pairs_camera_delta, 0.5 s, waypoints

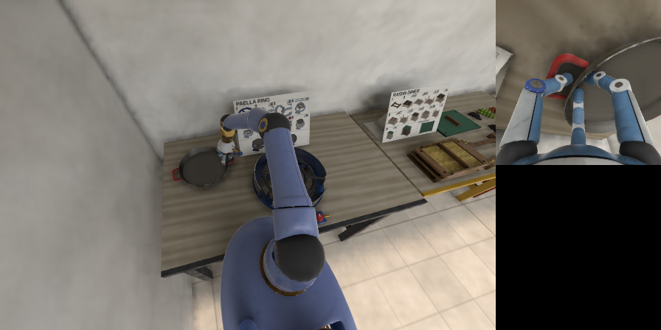R -126 -31 1000, -15 63 76, -91 21 -36, 22, tips 0 -19 147, 16 9 147, -16 9 147. Base. Camera 809, 0 -59 -81

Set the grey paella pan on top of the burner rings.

position x=+0 y=+0 z=+0 rotation rx=+0.0 ry=-0.4 rz=+0.3 grip=-16 thumb thumb_x=+0 thumb_y=+10 thumb_z=+0 index index_x=-6 index_y=-4 index_z=+0 middle middle_x=+7 middle_y=-4 middle_z=+0 | base forward=+0 left=+0 turn_left=+0.0
